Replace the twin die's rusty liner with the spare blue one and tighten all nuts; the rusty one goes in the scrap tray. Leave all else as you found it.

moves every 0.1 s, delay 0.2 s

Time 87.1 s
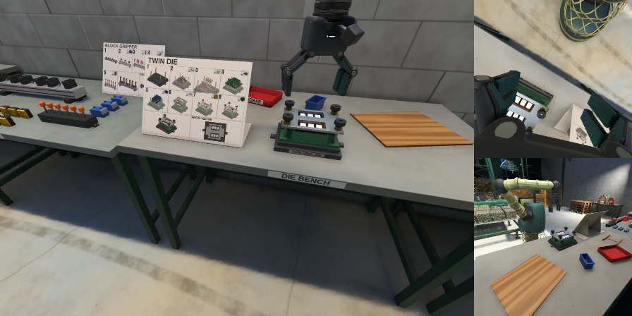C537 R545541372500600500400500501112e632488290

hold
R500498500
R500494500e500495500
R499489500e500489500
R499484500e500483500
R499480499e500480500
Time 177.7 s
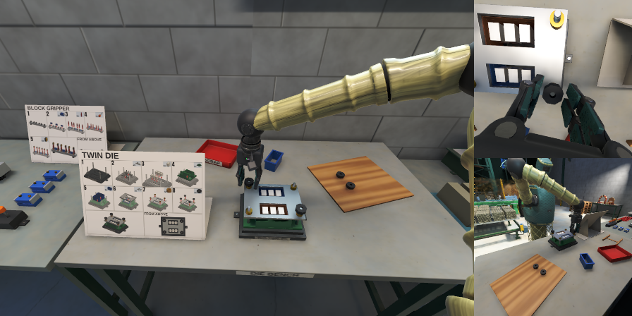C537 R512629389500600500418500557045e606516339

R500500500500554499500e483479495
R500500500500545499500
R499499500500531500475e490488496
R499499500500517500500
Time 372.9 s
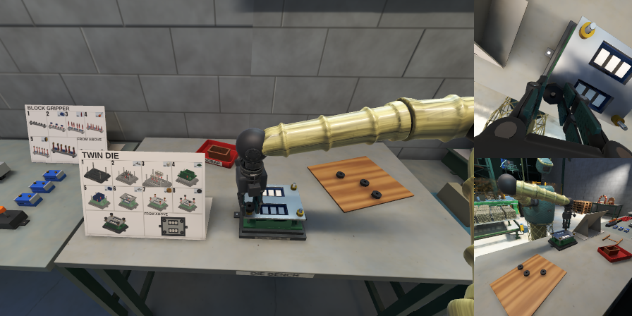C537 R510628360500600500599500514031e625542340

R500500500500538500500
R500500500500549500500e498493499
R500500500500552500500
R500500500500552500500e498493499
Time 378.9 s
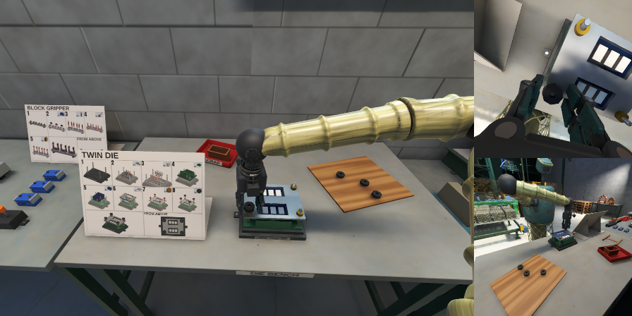C537 R510628360500600500599500512038e625542340

R500500499500502500500
R500500500500518500500e501501500
R500500500500538500500
R500500500500550500500e499494499
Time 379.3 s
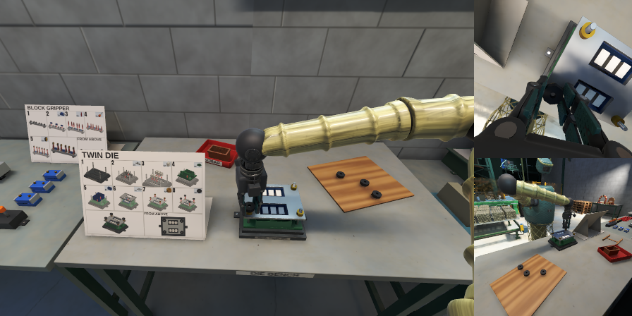C537 R510628360500600500600500504031e625542340

R500500500500553500500
R500500500500552500500e500491498
R500500500500552500500e499494499
R500500499500552500500
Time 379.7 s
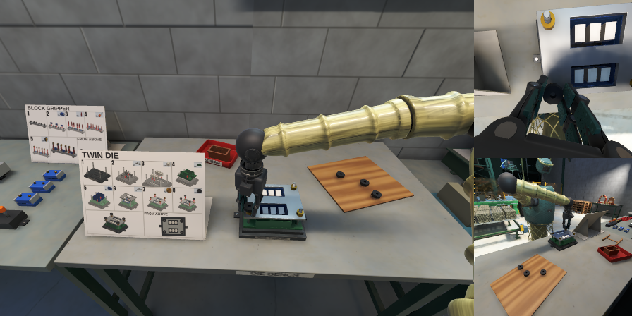C537 R510628360500600500575500434031e624539339

R500500499500552500500e497490498
R500500499500552500500
R500500499500552500500e497491498
R500500499500552500500e497492499
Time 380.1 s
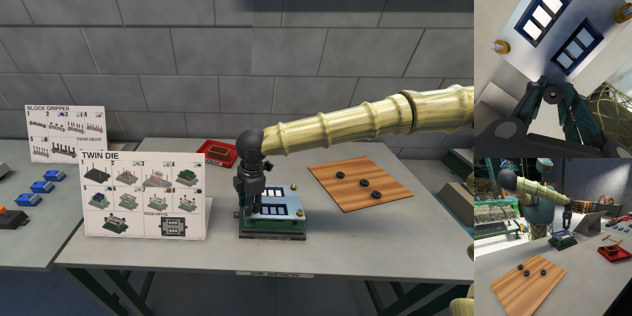C537 R510628360500600500517500401031e623535339

R500500499500552500500e497490498
R500500499500552500500e495489498
R500500499500552500500e496488497
R500500499500552499500e495488498
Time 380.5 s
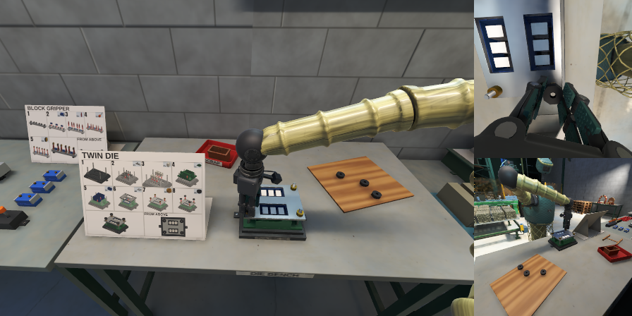C537 R510629360500600500443500418031e621531338

R500500499500552499500
R500500499500553499500e494487498
R500500499500553499500
R501500499500552499500e494486497
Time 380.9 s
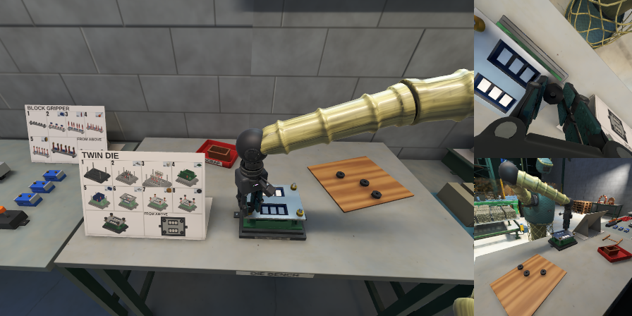C537 R510629360500600500400500491031e619525337

R501500499500552499500e493487497
R501500499500552499500
R500500499500552499500e490484497
R500500499500552499500
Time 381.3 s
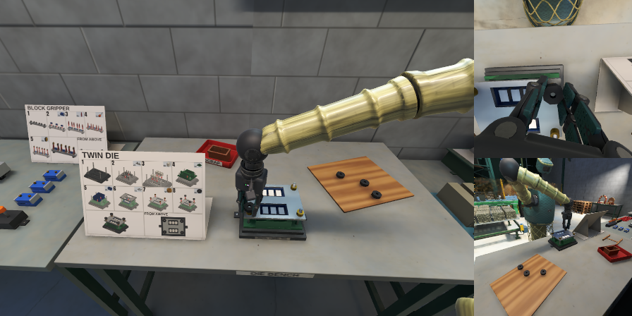C537 R510629360499600500423499564031e616519335

R501500499499552499500e490484496
R501500499499539499500
R501500499499518500500
hold
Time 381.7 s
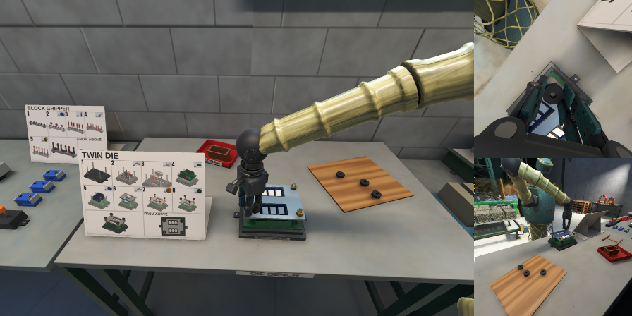C537 R510629360500600500478500598030e612513334

hold
R501500499499499499514
hold
R500500500
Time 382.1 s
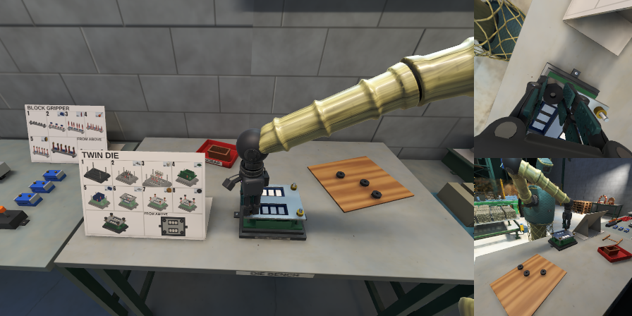C537 R510629360500600500486500599033e611512334

R499500500500500500500
R499500500500495500500e503505502
R500500500500476500500e507511503
R500500500500457501500
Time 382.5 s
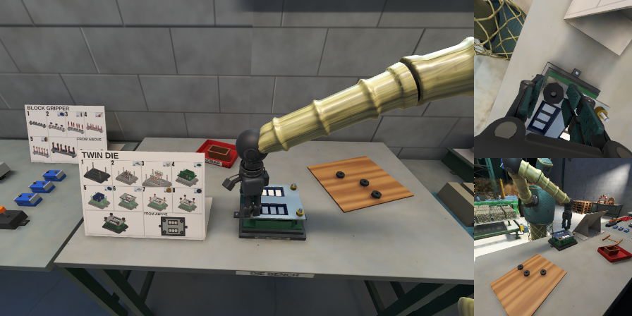C537 R510629360500600500483500599045e612513334

R500500500500448500500e510516504
R499500500500447500500
R499500500500447500500e508516504
R499500500500447500500e508516504
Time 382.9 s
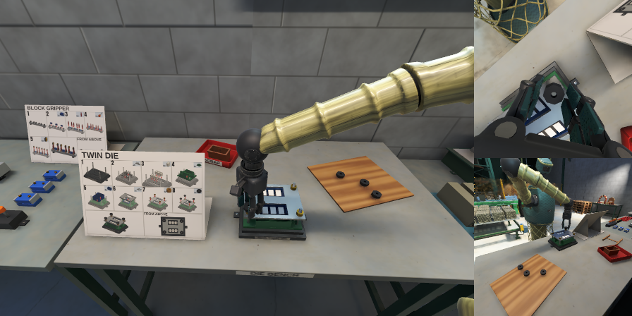C537 R510629360500600500423500564045e615519336

R500500499500447500500e507515504
R500500500500447500500e507514503
R500500500500447500500
R499500500500447500500e505513503
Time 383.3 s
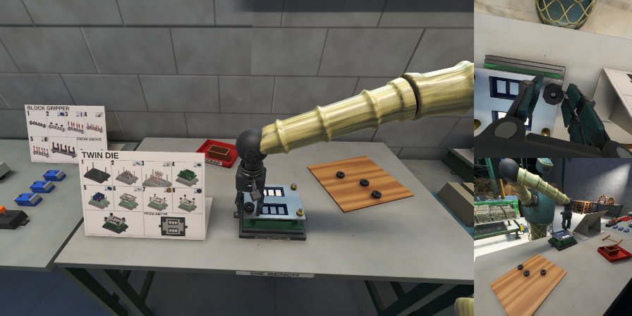C537 R510629360500600500400500501045e619526337

R499500500500447500500e506513503
R500500500500447500500e504514503
R500500499500447500500
R500500500500447500500e504511502
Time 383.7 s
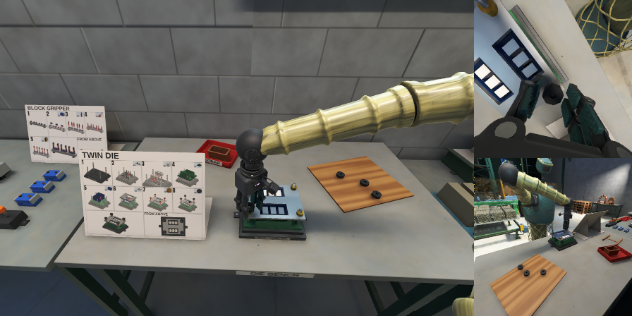C537 R510629360500600500437500422045e621531338

R500500500500447500500e504512502
R500500500500447500500e504512502
R499499500500448500500
R499500499500448500500e503509502
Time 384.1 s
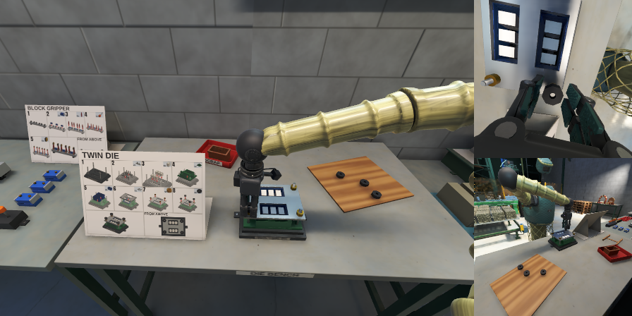C537 R510629360500600500501500400045e623536339

R499500499500449500500e503511502
R500500500500450500500
R500500500500449500500e503509501
R499500500500449500500
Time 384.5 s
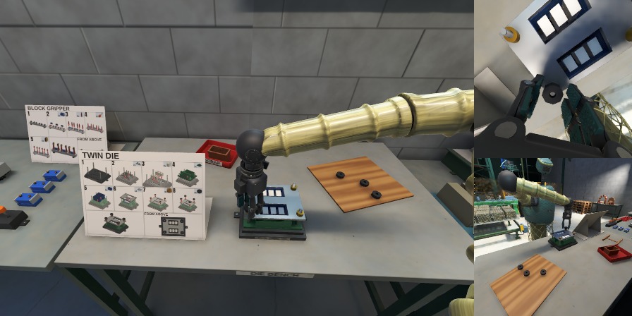C537 R510629360500600500577500436045e624539339

R499500500500450500500e502510502
R500500500500459500500
R500500500500472500475
R500500500500485500500
